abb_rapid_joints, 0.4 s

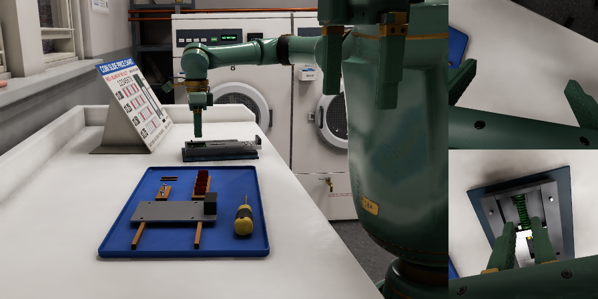R joints 90 90 -83 102 -124 105 -13, 400 -523 70, 0 0 -100, -14 -99 0, 20. L joints -3 126 37 121 164 -107 80, 370 293 286, 0 0 -100, 0 100 0, 110. Torso joints 270. Base. Camera 646 770 355, -23 -94 -25, -97 25 -2
T_ROB_R: MoveAbsJ [89.7,90.1,-82.9,102.2,-123.9,104.8,-13.1], vmax, fine, tool0;
T_ROB_R: g_MoveTo 19.9;
T_ROB_L: MoveAbsJ [-2.8,125.7,37.5,120.5,163.9,-106.9,80.1], vmax, fine, tool0;
T_ROB_L: g_MoveTo 110.0;
Set_torso [270.1];
Set_base [0.0,0.0,0.0];

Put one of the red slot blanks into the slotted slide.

T_ROB_R: MoveAbsJ [88.8,86.4,-81.7,109.6,-125.3,105.8,-0.6], vmax, fine, tool0;
T_ROB_R: g_MoveTo 15.9;
